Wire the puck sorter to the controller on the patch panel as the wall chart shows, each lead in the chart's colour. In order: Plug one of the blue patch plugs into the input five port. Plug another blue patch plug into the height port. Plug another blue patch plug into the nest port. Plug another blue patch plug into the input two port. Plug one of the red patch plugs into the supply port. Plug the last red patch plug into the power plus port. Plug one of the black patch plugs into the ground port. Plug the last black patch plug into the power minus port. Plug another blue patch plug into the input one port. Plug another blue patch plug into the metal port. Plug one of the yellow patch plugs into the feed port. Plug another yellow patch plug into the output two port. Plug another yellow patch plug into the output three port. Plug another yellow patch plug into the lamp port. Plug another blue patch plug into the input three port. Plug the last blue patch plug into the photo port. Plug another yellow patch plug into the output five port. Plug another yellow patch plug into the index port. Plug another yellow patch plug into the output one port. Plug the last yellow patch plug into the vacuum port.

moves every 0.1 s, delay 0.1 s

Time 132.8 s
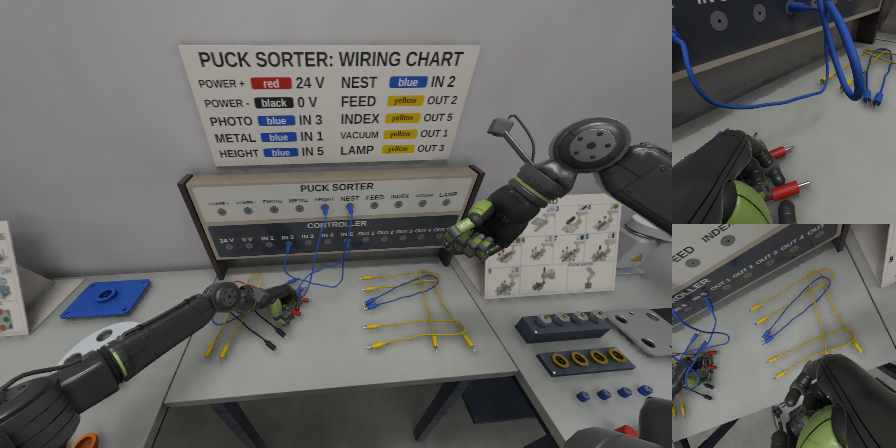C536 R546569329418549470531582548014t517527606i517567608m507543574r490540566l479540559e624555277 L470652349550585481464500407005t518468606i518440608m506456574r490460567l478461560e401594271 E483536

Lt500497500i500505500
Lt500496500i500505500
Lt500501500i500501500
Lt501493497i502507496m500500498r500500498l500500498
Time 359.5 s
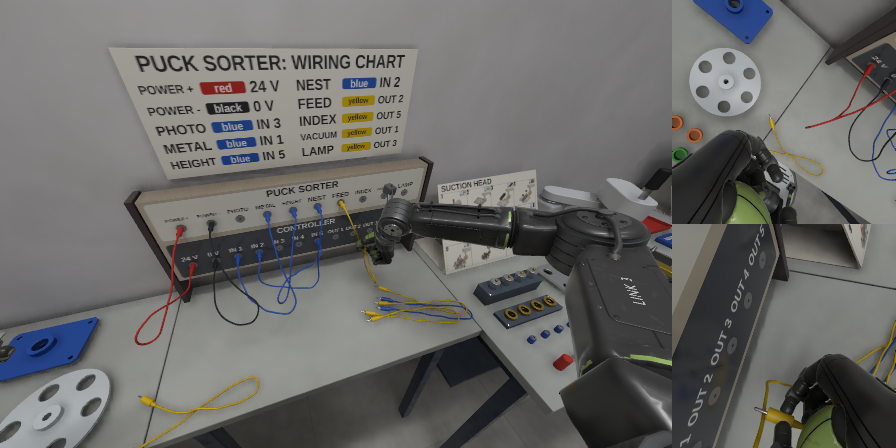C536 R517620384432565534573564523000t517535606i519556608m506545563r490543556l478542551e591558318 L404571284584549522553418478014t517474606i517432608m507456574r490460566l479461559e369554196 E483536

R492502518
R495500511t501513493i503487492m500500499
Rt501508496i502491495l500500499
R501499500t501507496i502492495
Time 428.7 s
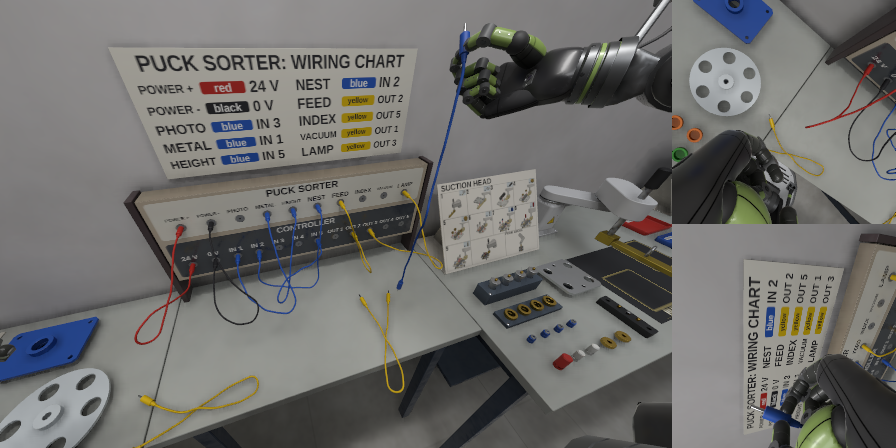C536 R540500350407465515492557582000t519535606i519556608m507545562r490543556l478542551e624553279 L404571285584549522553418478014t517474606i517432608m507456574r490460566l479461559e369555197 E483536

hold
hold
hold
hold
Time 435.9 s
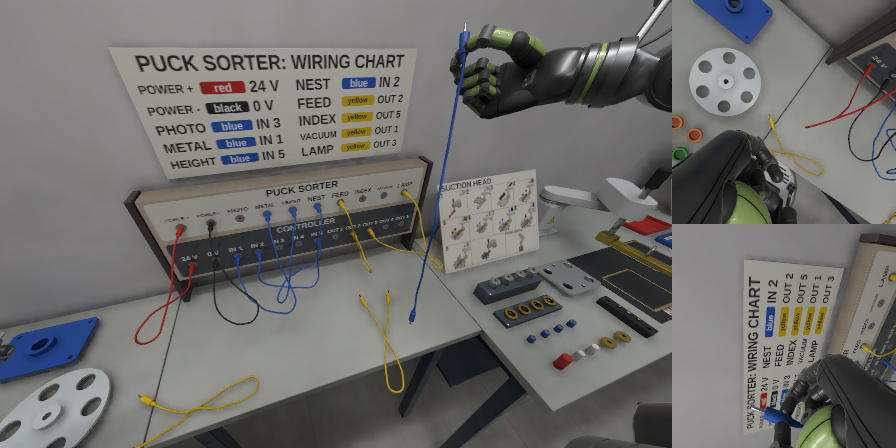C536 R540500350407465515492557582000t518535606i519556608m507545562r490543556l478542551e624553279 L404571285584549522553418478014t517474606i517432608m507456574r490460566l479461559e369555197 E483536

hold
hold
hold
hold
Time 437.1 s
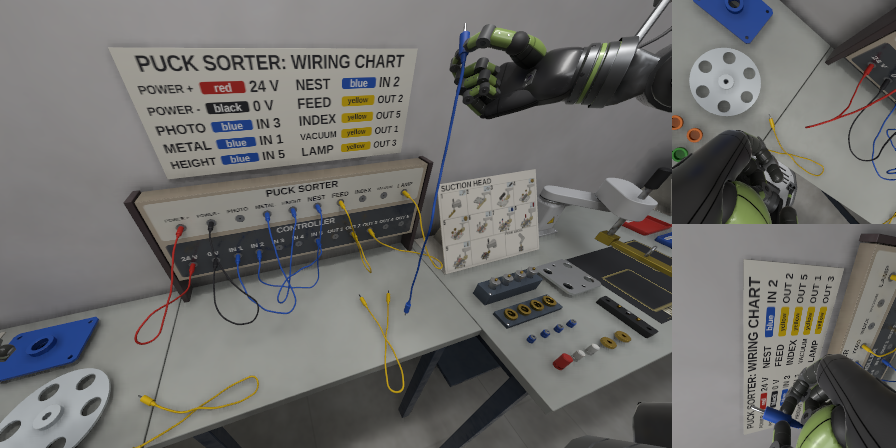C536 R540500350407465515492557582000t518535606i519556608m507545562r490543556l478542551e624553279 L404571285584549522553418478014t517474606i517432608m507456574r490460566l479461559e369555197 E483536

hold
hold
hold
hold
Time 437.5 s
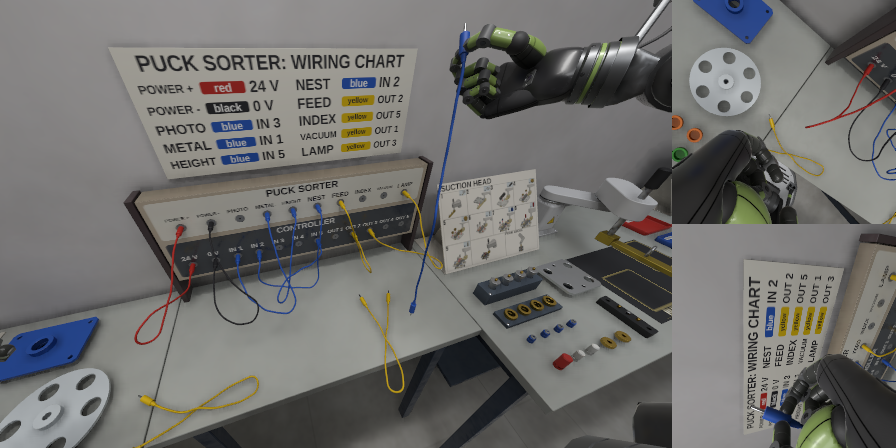C536 R540500350407465515492557582000t518535606i519556608m507545562r490543556l478542551e624553279 L404571285584549522553418478014t517474606i517432608m507456574r490460566l479461559e369555197 E483536

hold
hold
hold
hold
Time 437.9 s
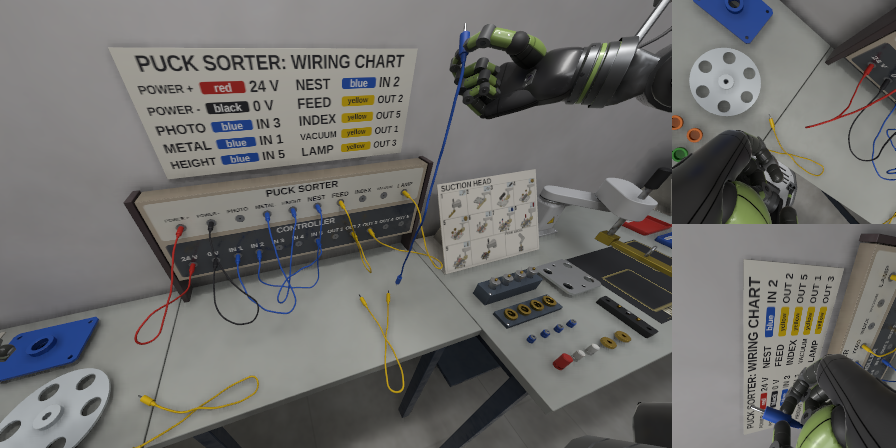C536 R540500350407465515492557582000t518535606i519556608m507545562r490543556l478542551e624553279 L404571285584549522553418478014t517474606i517432608m507456574r490460566l479461559e369555197 E483536

hold
hold
hold
hold
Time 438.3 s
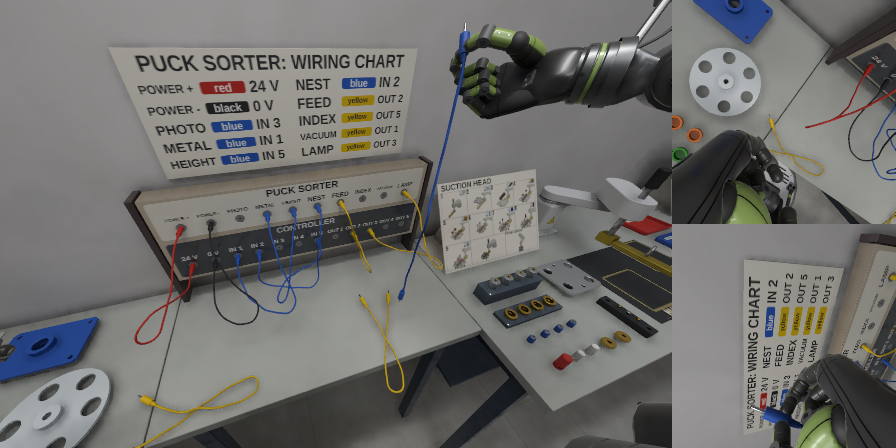C536 R540500350407465515492557582000t518535606i519556608m507545562r490543556l478542551e624553279 L404571285584549522553418478014t517474606i517432608m507456574r490460566l479461559e369555197 E483536

hold
hold
hold
hold
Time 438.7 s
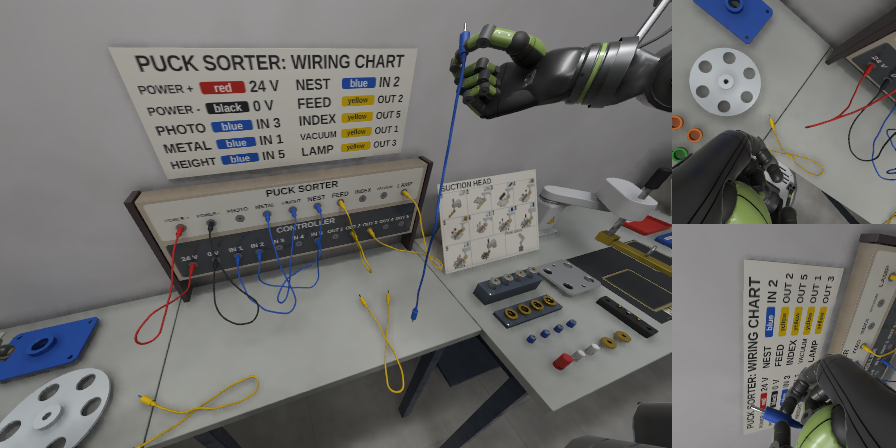C536 R540500350407465515492557582000t518535606i519556608m507545562r490543556l478542551e624553279 L404571285584549522553418478014t517474606i517432608m507456574r490460566l479461559e369555197 E483536

hold
hold
hold
hold
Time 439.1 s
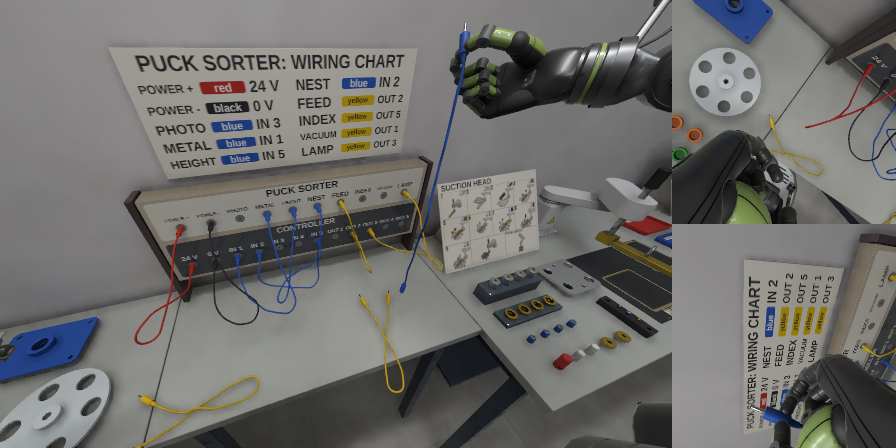C536 R540500350407465515492557582000t518535606i519556608m507545562r490543556l478542551e624553279 L404571285584549522553418478014t517474606i517432608m507456574r490460566l479461559e369555197 E483536

hold
hold
hold
hold
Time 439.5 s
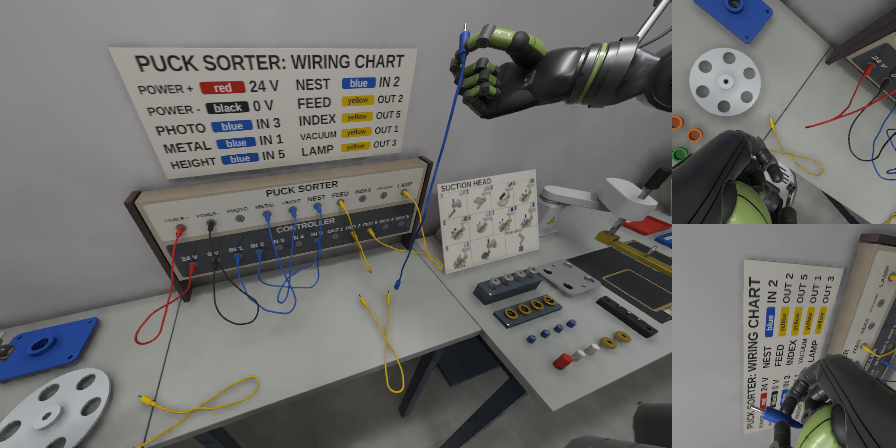C536 R540500350407465515492557582000t518535606i519556608m507545562r490543556l478542551e624553279 L404571285584549522553418478014t517474606i517432608m507456574r490460566l479461559e369555197 E483536

hold
hold
hold
hold
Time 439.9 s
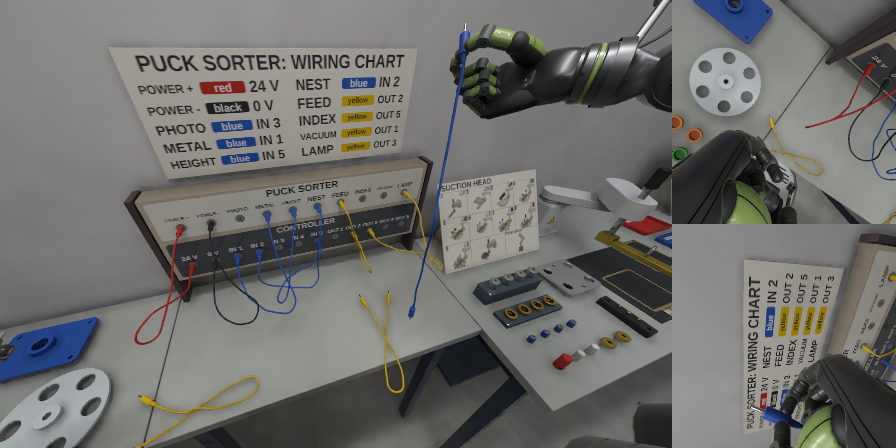C536 R540500350407465515492557582000t518535606i519556608m507545562r490543556l478542551e624553279 L404571285584549522553418478014t517474606i517432608m507456574r490460566l479461559e369555197 E483536

hold
hold
hold
hold
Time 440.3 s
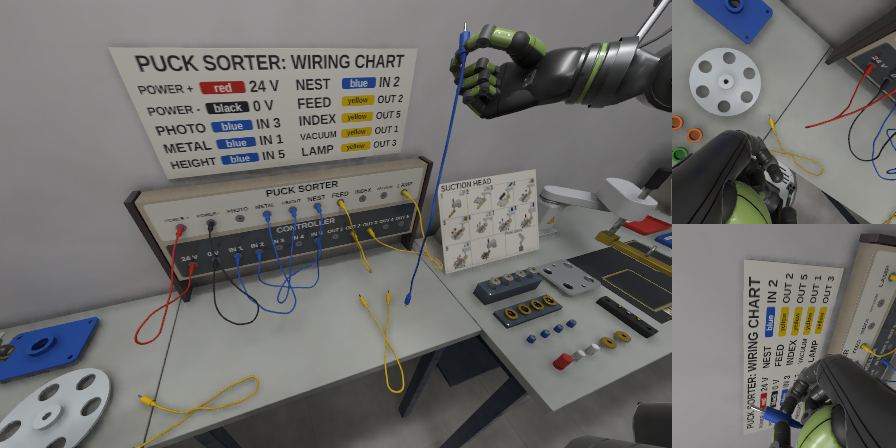C536 R540500350407465515492557582000t518535606i519556608m507545562r490543556l478542551e624553279 L404571285584549522553418478014t517474606i517432608m507456574r490460566l479461559e369555197 E483536

hold
hold
hold
hold
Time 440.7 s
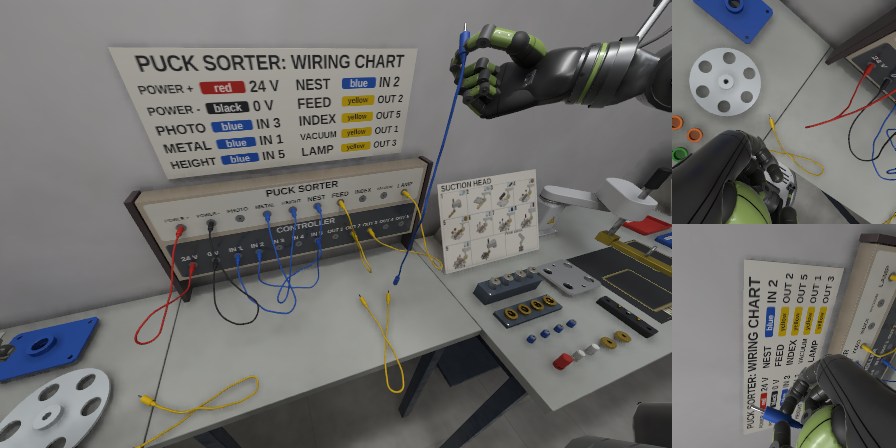C536 R540500350407465515492557582000t518535606i519556608m507545562r490543556l478542551e624553279 L404571285584549522553418478014t517474606i517432608m507456574r490460566l479461559e369555197 E483536

hold
hold
hold
hold
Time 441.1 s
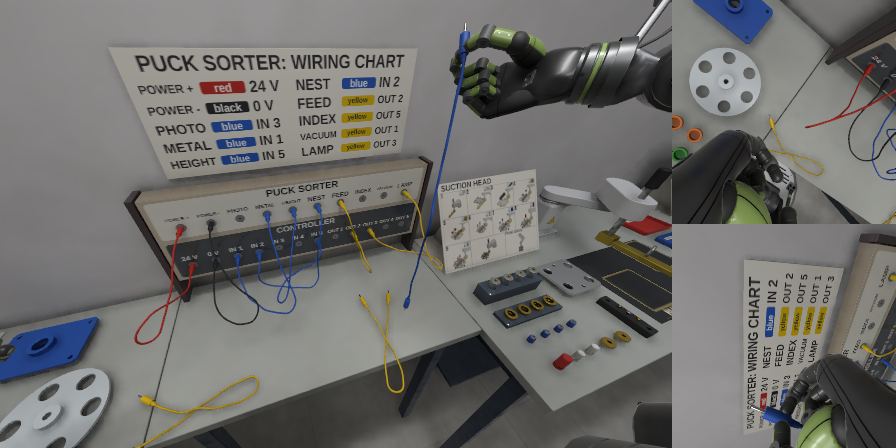C536 R540500350407465515492557582000t518535606i519556608m507545562r490543556l478542551e624553279 L404571285584549522553418478014t517474606i517432608m507456574r490460566l479461559e369555197 E483536

hold
hold
hold
hold
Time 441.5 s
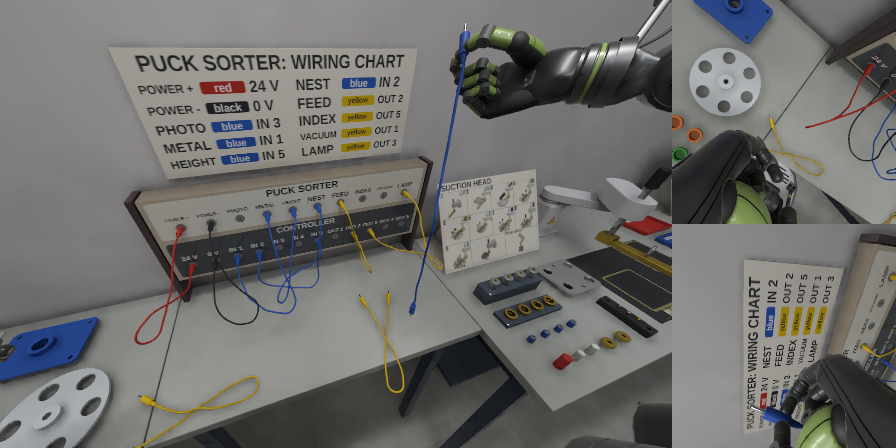C536 R540500350407465515492557582000t518535606i519556608m507545562r490543556l478542551e624553279 L404571285584549522553418478014t517474606i517432608m507456574r490460566l479461559e369555197 E483536

hold
hold
hold
hold
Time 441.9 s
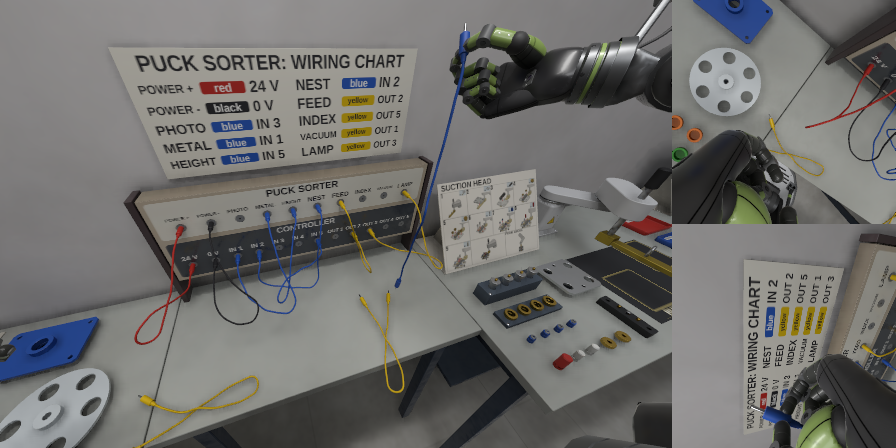C536 R540500350407465515492557582000t518535606i519556608m507545562r490543556l478542551e624553279 L404571285584549522553418478014t517474606i517432608m507456574r490460566l479461559e369555197 E483536

hold
Rt503515491
hold
hold
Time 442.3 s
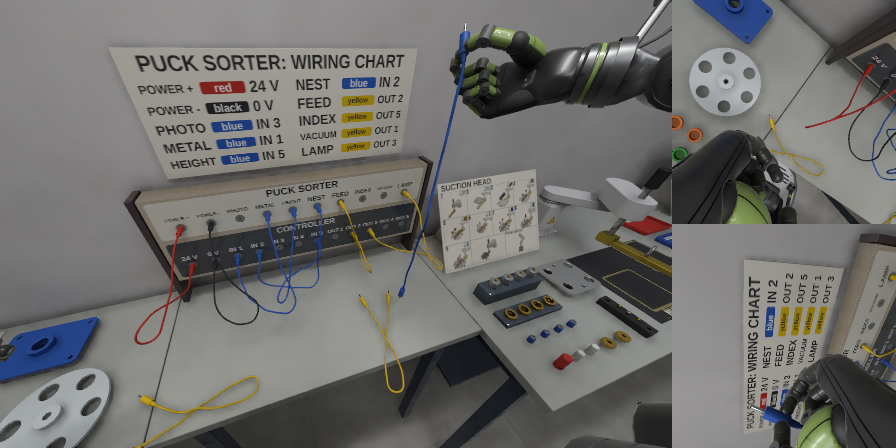C536 R540500350407465515492557582000t519535606i519556608m507545562r490543556l478542551e624553279 L404571285584549522553418478014t517474606i517432608m507456574r490460566l479461559e369555197 E483536

hold
hold
hold
hold
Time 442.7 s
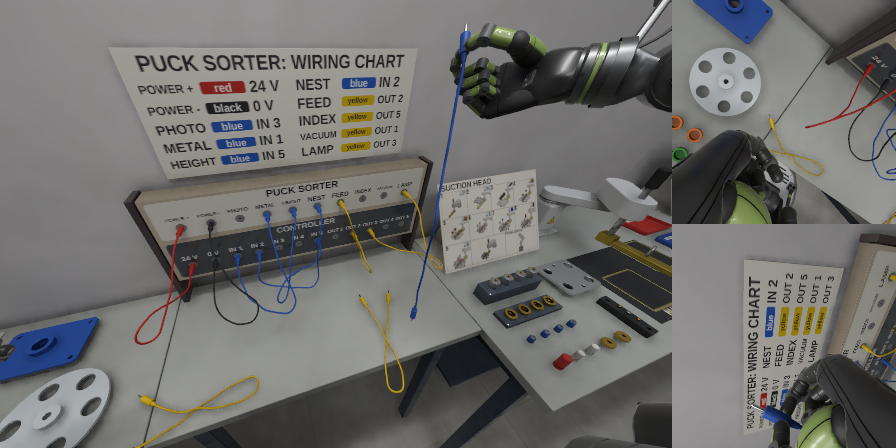C536 R540500350407465515492557582000t519535606i519555608m507545562r490543556l478542551e624553279 L404571285584549522553418478014t517474606i517432608m507456574r490460566l479461559e369555197 E483536

hold
hold
hold
hold
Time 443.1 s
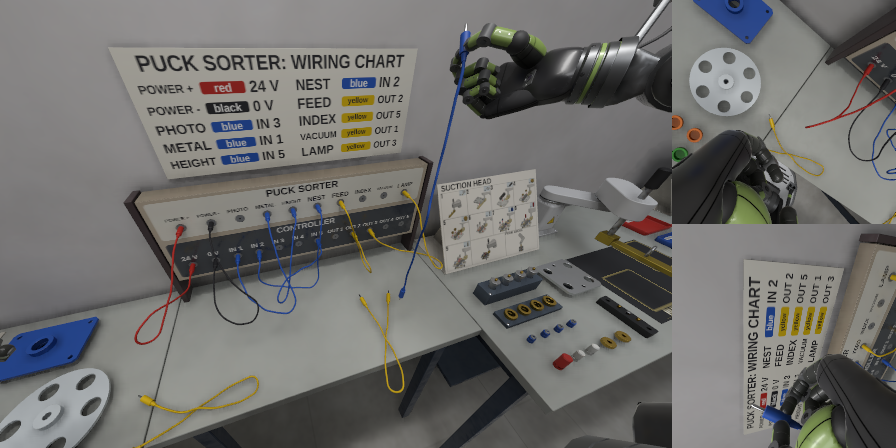C536 R540500350407465515492557582000t519535606i519555608m507545562r490543556l478542551e624553279 L404571285584549522553418478014t517474606i517432608m507456574r490460566l479461559e369555197 E483536

hold
hold
hold
hold
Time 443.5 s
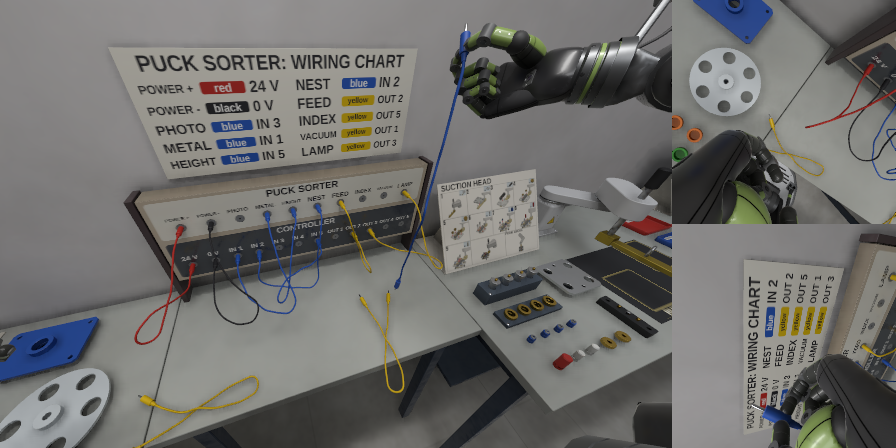C536 R540500350407465515492557582000t519535606i519555608m507545562r490543556l478542551e624553279 L404571285584549522553418478014t517474606i517432608m507456574r490460566l479461559e369555197 E483536

hold
hold
hold
hold
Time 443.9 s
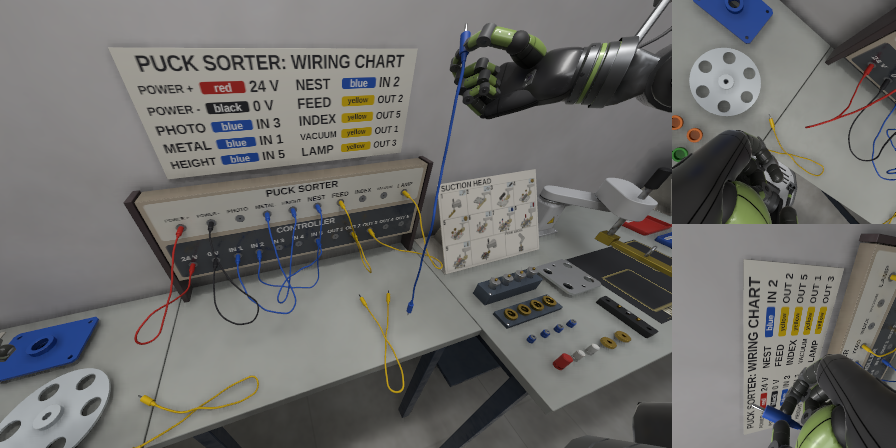C536 R540500350407465515492557582000t519535606i519555608m507545562r490543556l478542551e624553279 L404571285584549522553418478014t517474606i517432608m507456574r490460566l479461559e369555197 E483536

hold
hold
hold
hold
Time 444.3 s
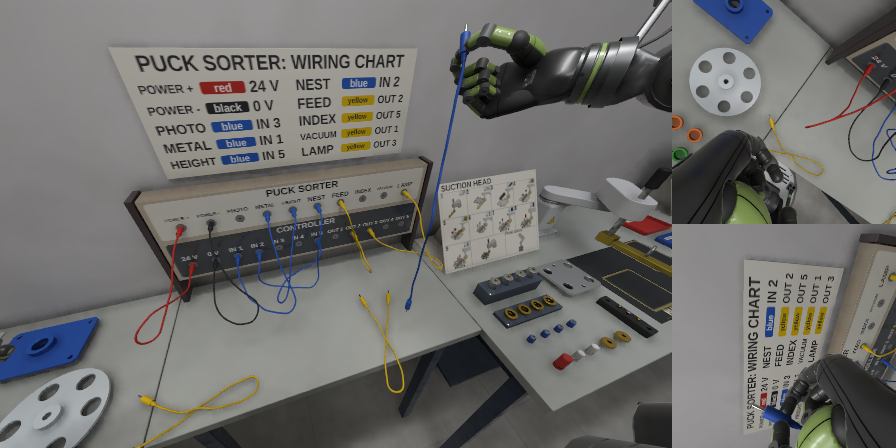C536 R540500350407465515492557582000t519535606i519555608m507545562r490543556l478542551e624553279 L404571285584549522553418478014t517474606i517432608m507456574r490460566l479461559e369555197 E483536

hold
hold
hold
hold
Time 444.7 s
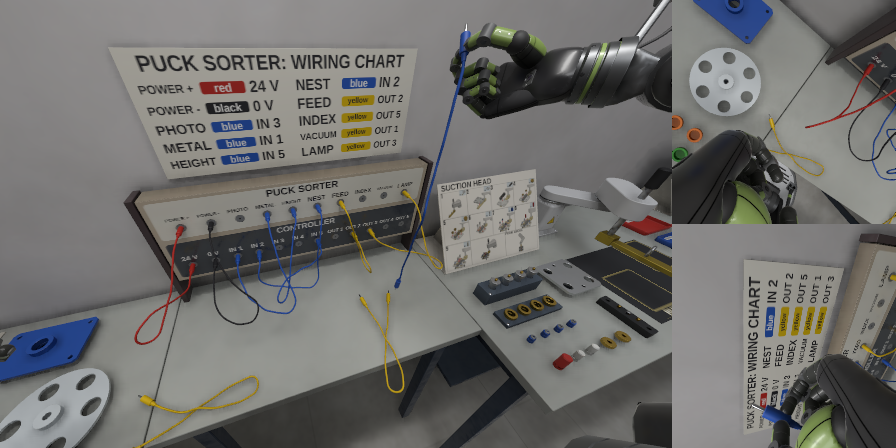C536 R540500350407465515492557582000t519535606i519555608m507545562r490543556l478542551e624553279 L404571285584549522553418478014t517474606i517432608m507456574r490460566l479461559e369555197 E483536

hold
hold
hold
hold
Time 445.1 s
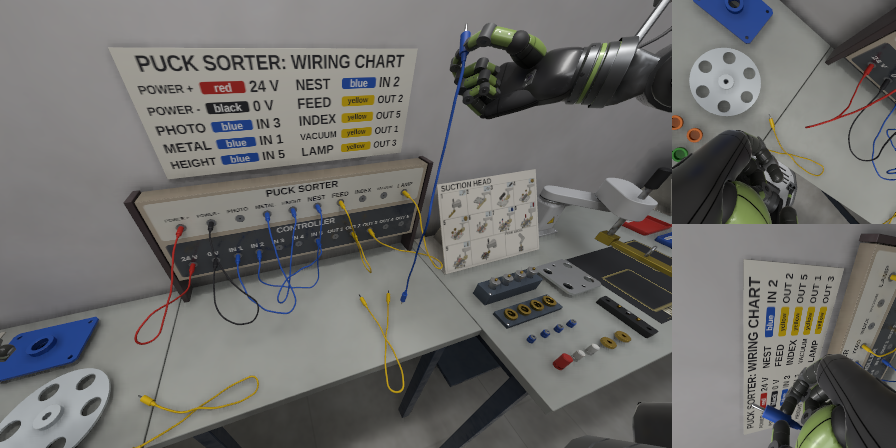C536 R540500350407465515492557582000t519535606i519555608m507545562r490543556l478542551e624553279 L404571285584549522553418478014t517474606i517432608m507456574r490460566l479461559e369555197 E483536

hold
hold
hold
hold
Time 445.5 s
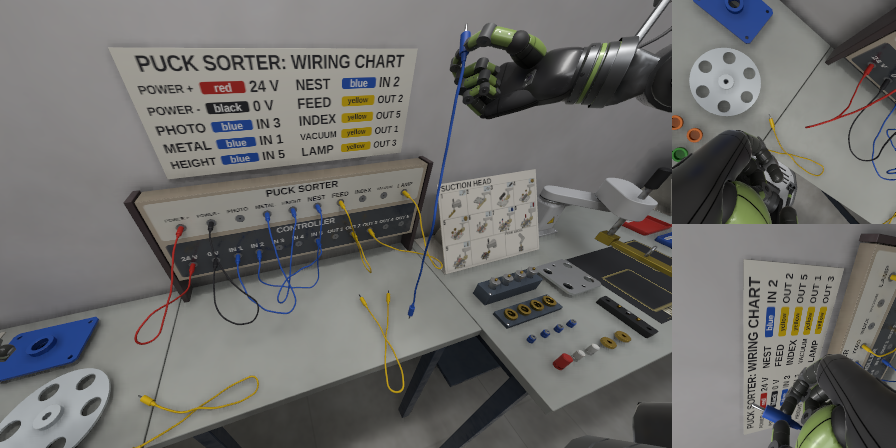C536 R540500350407465515492557582000t519535606i519555608m507545562r490543556l478542551e624553279 L404571285584549522553418478014t517474606i517432608m507456574r490460566l479461559e369555197 E483536

hold
hold
hold
Rt501515492i504483487
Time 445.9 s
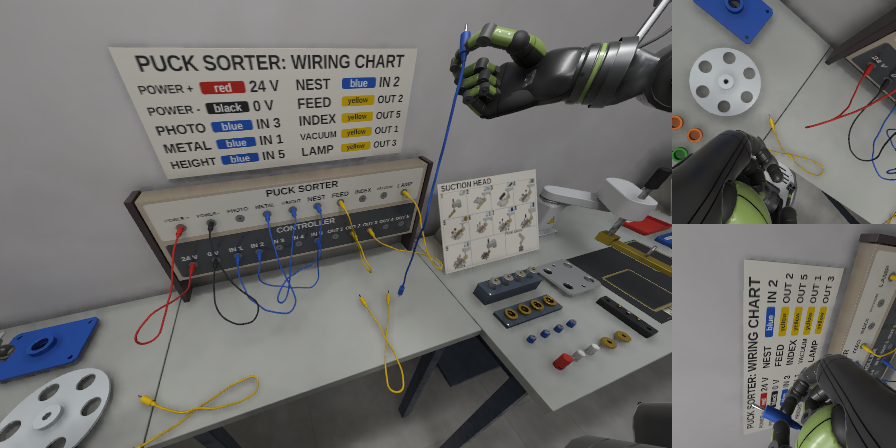C536 R540500350407465515492557582000t519535606i519555608m507545562r490543556l478542551e624553279 L404571285584549522553418478014t517474606i517432608m507456574r490460566l479461559e369555197 E483536

hold
hold
hold
hold
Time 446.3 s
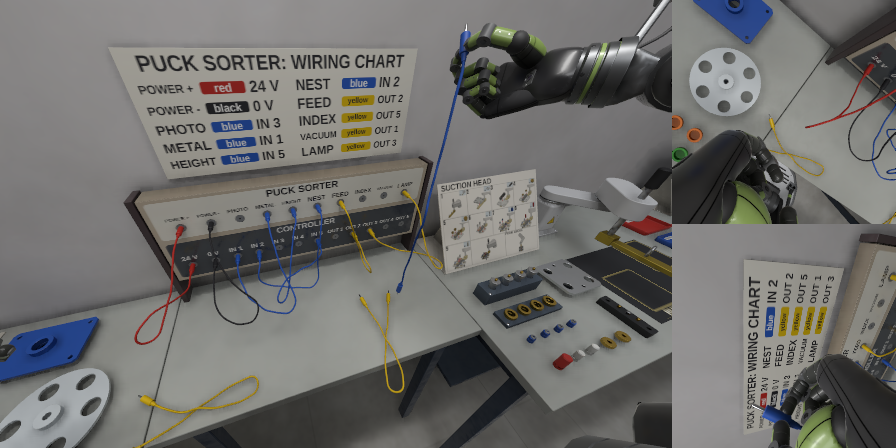C536 R540500350407465515492557582000t519535606i519555608m507545562r490543556l478542551e624553279 L404571285584549522553418478014t517474606i517432608m507456574r490460566l479461559e369555197 E483536

hold
hold
hold
hold
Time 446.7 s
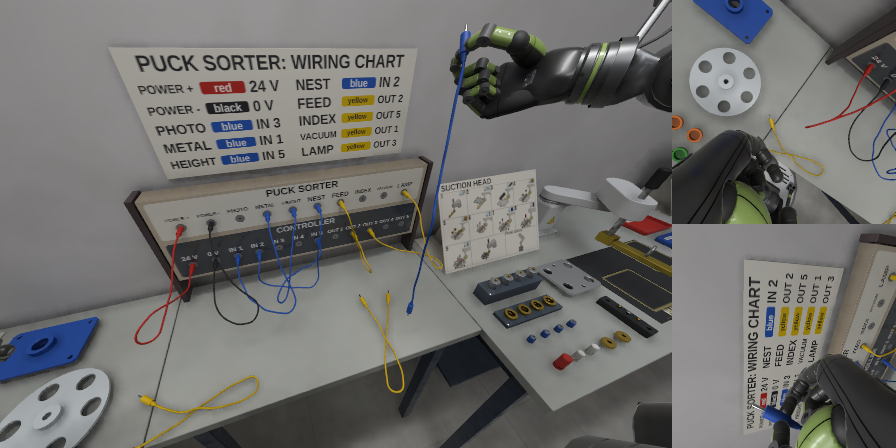C536 R540500350407465515492557582000t519535606i519555608m507545562r490543556l478542551e624553279 L404571285584549522553418478014t517474606i517432608m507456574r490460566l479461559e369555197 E483536

hold
hold
hold
hold
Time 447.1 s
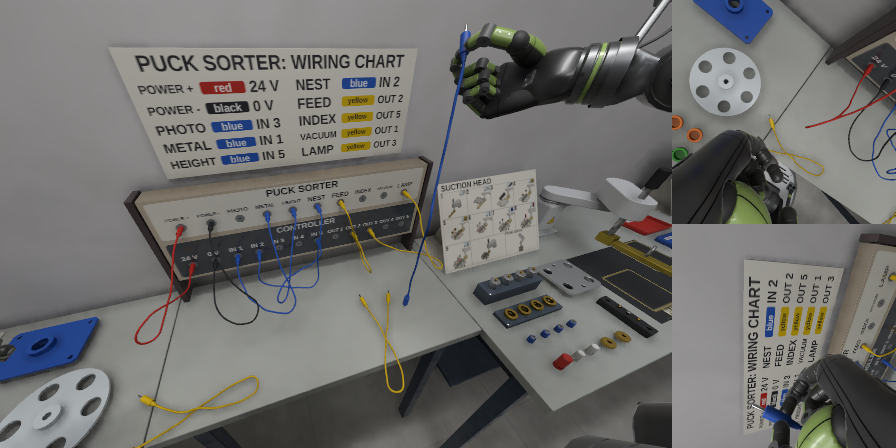C536 R540500350407465515492557582000t519535606i519555608m507545562r490543556l478542551e624553279 L404571285584549522553418478014t517474606i517432608m507456574r490460566l479461559e369555197 E483536

hold
hold
hold
hold
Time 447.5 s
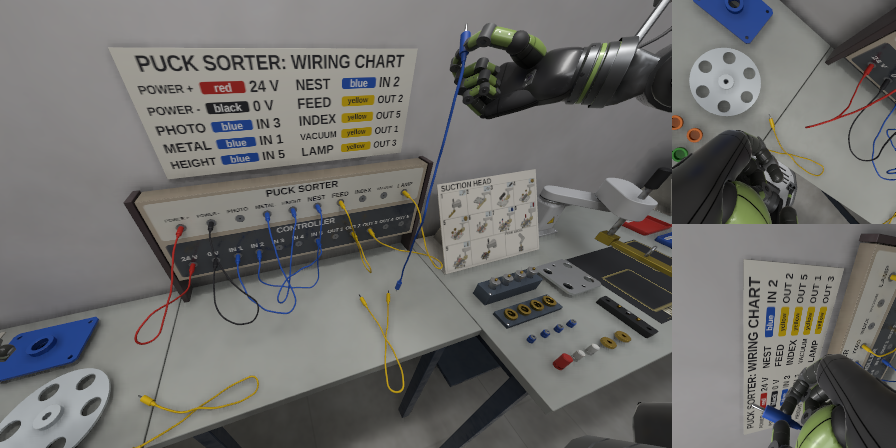C536 R540500350407465515492557582000t519535606i519555608m507545562r490543556l478542551e624553279 L404571285584549522553418478014t517474606i517432608m507456574r490460566l479461559e369555197 E483536

R501505498500503498500
R502512498499506495500
R504521497497509491500
R505528497496511488500
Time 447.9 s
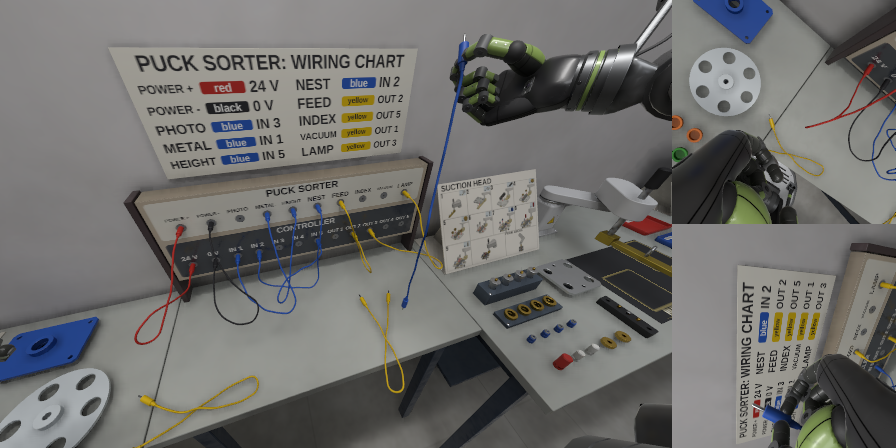C536 R540505349407473523502558581000t519535606i519555608m507545562r490543556l478542551e625554277 L404571285584549522553418478014t517474606i517432608m507456574r490460566l479461559e369555197 E483536

R504532497496512486500
R502533496497511485500
R497534497497509486500
R491534500496506487500
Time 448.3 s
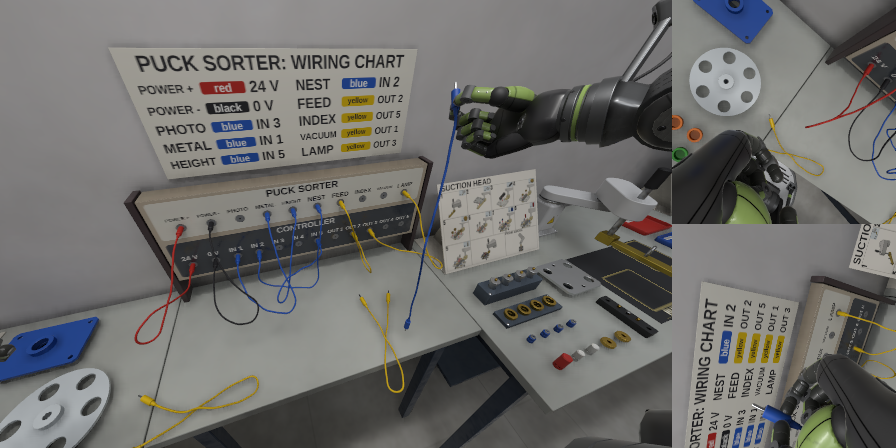C536 R541521349408493538527559576000t519535606i519555608m507545562r490543556l478542551e626555274 L404571285584549522553418478014t517474606i517432608m507456574r490460566l479461559e369555197 E483536

R481532503495503488500
R473529506494500488500
R465524508494499488500
R459519509494498489500
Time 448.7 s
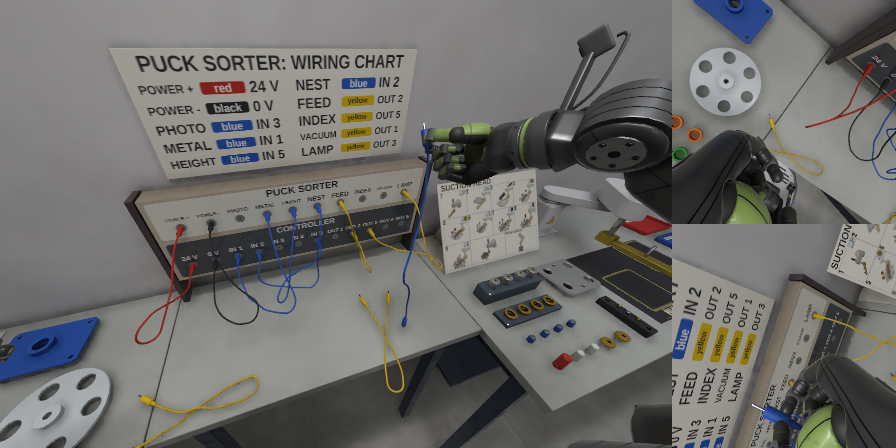C536 R530534352409513540539559571000t519535606i519555608m507545562r490543556l478542551e621552285 L404571285584549522553418478014t517474606i517432608m507456574r490460566l479461559e369555197 E483536

R454517509495498488500e470483547
R451518508495497487500e464482547
R449523503496497485500e459482545
R448531499496496483500
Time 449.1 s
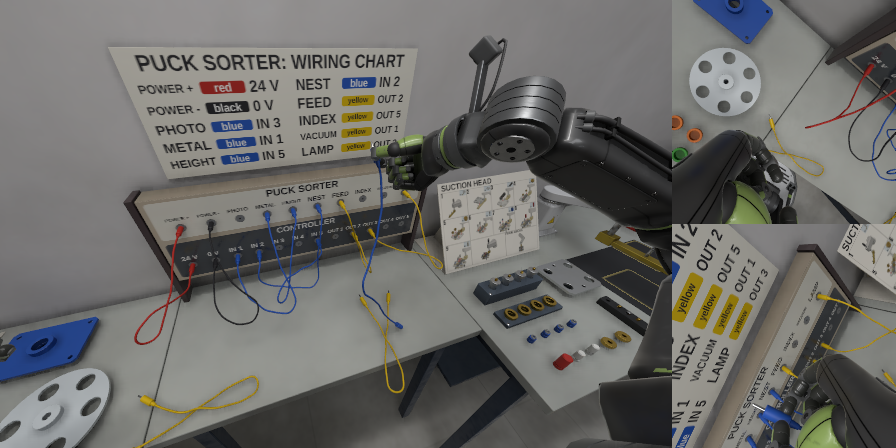C536 R510544355412533534547555568000t519535606i519555608m507545562r490543556l478542551e607545304 L404571285584549522553418478014t517474606i517432608m507456574r490460566l479461559e369555197 E483536

R447533498496495482500
R446534498497494481500
R445535498498494481500e439487531
R445536498499493481500
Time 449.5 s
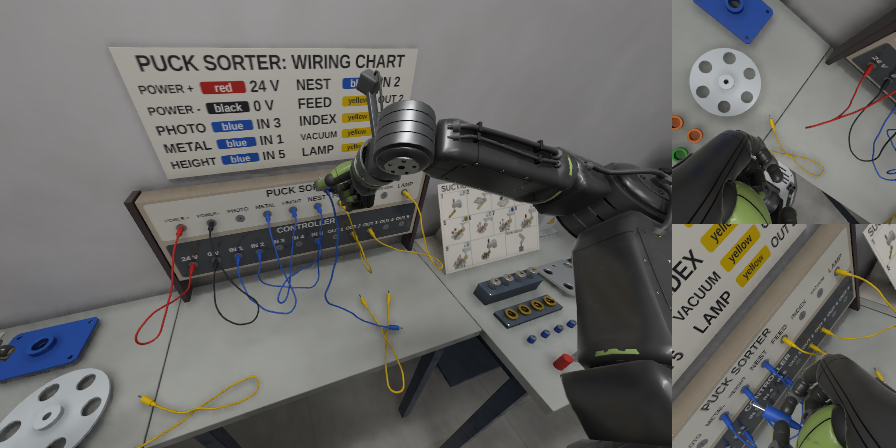C536 R487560354422558525556544570000t519535606i519555608m507545562r490543556l478542551e583540320 L404571285584549522553418478014t517474606i517432608m507456574r490460566l479461559e369555197 E483536

R447535497501493481500
R450537496502494481500
R454537495503497483500
R458538495503502485500e434503503
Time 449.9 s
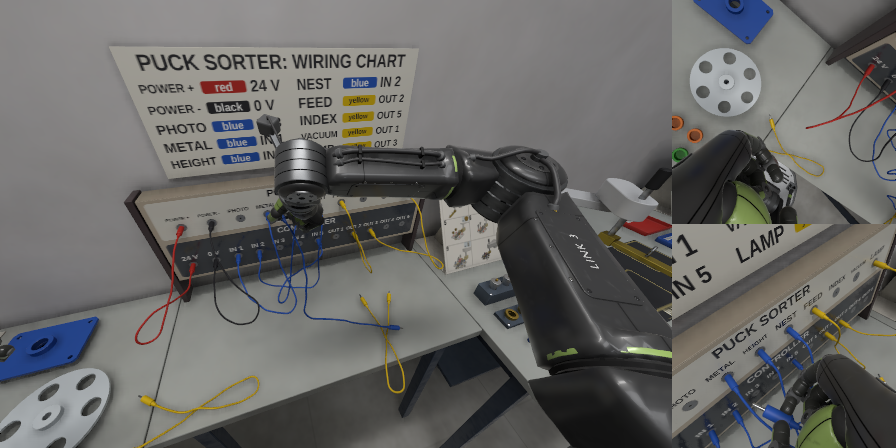C536 R465577352439577521559526576000t519535606i519555608m507545562r490543556l478542551e555539327 L404571284584549522553418478014t517474606i517432608m507456574r490460566l479461559e370555197 E483536

R463537495504506486500e434503497
R466534496505508487500
R467533497504509488500
R469532501503510490500e441525485
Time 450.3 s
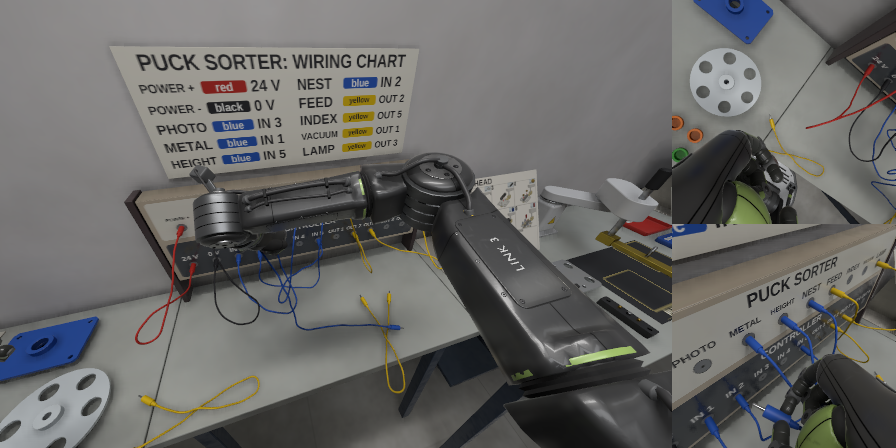C536 R450593352458586531571509570000t519535606i519555608m507545562r490543556l478542551e527543324 L405571284584549522553418478014t517474606i517432608m507456574r490460566l479461559e370555197 E483536

R476528510501514496500e454536486
R485523519500518502500e464538486 Le500501501
R494519526499521507500
R500516528499522509500
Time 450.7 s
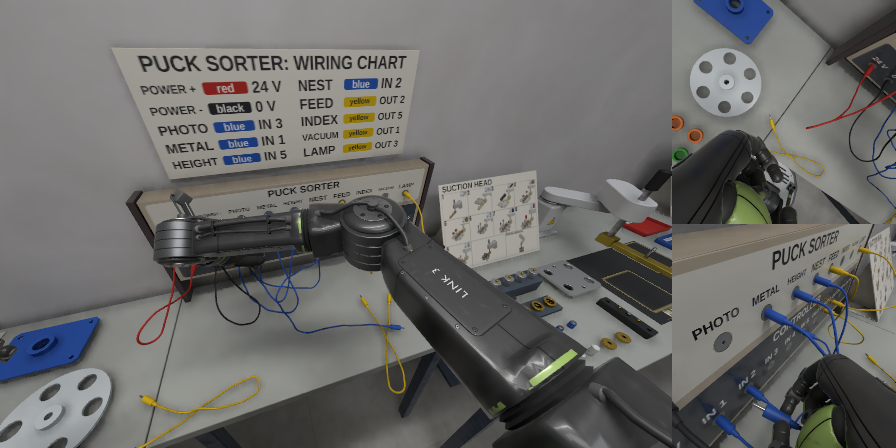C536 R442605361468586541588511547000t519535606i519555608m507545562r490543556l478542551e511556318 L405571285584549522553418478014t517474606i517432608m507456574r490460566l479461559e370555197 E483536

R507513524500517507500
R513513516501511504500
R518511511501506501500
R521511508501503500500
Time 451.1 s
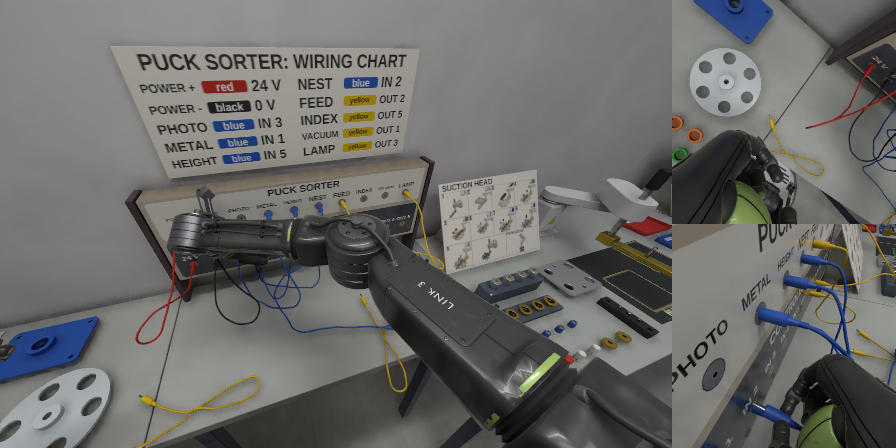C536 R446610367471584545593515533000t519535606i519555608m507545562r490543556l478542551e510561317 L405571285585549522553418478014t517474606i517432608m507456574r490460566l479461559e370555197 E483536

R522510507501502499500e514513507
R522511506501502498500t501517490i504483489
R520511505501502498500
R517511504
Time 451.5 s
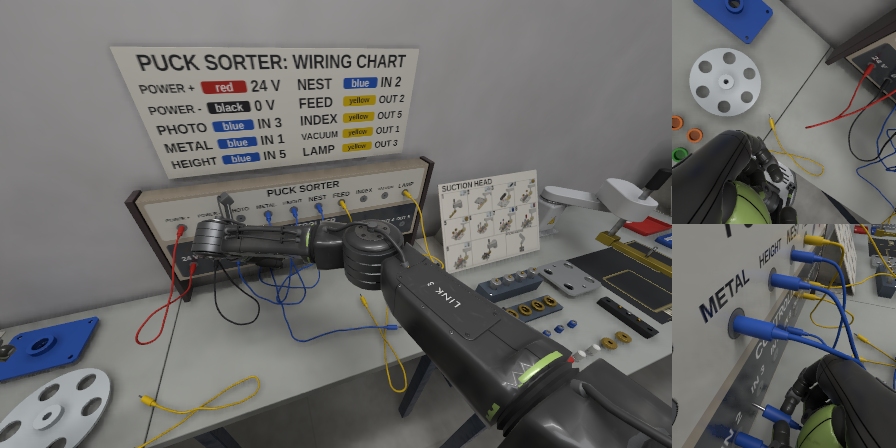C536 R455615370474584547594512531000t519535606i519555608m507545562r490543556l478542551e516566320 L405571284585549522553418478014t517474606i517432608m507456574r490460566l479461559e370555197 E483536

R515512503500501498500
R513512502500500498500
R510509501501500498500e504511500
R508505501e502510500
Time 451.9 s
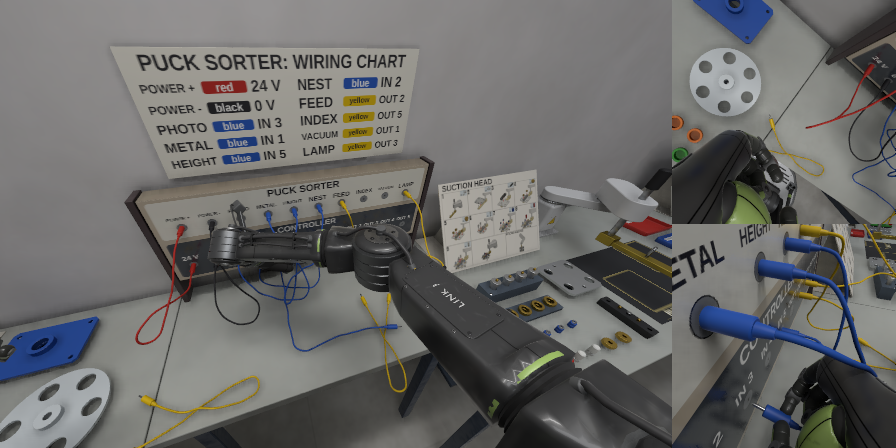C536 R460620372476584548595509530000t519535606i519555608m507545562r490543556l478542551e519569321 L405571284585549522553418478014t517474606i517432608m507456574r490460566l479461559e370555197 E483536

Re501507499
hold
hold
hold
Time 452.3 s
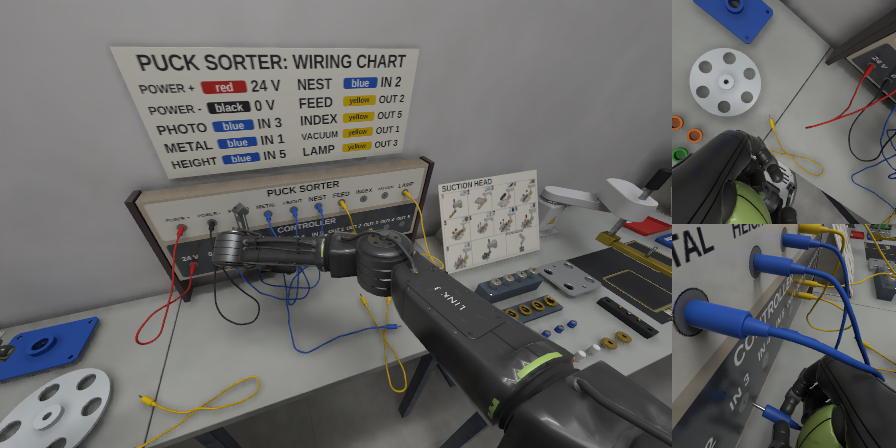C536 R461621372477584548595509530000t519535606i519555608m507545562r490543556l478542551e520571321 L405571284585549522553418478014t517474606i517432608m507456574r490460566l479461559e370555197 E483536

hold
hold
R502498499
hold
hold
R502499499
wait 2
R501501501
R500503503
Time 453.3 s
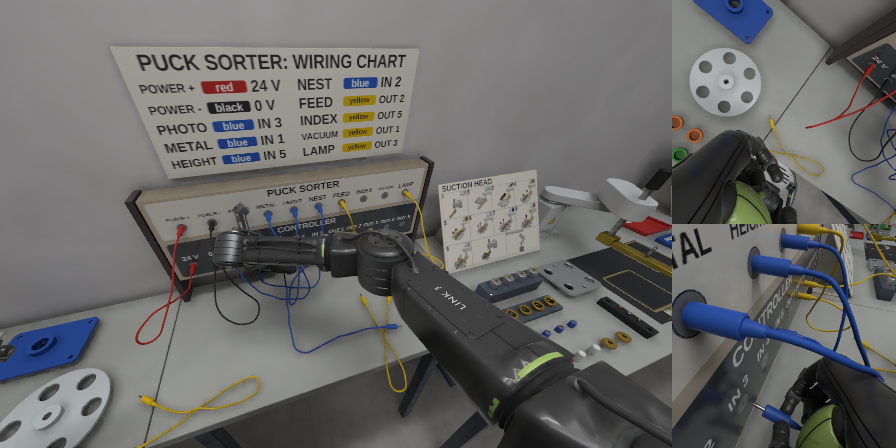C536 R461621372477584548595509530000t519535606i519555608m507545562r490543556l478542551e520571321 L405571284585549522553418478014t517474606i517432608m507456574r490460566l479461559e370555197 E483536

R499502504
R499500504
R500499505
R501498504
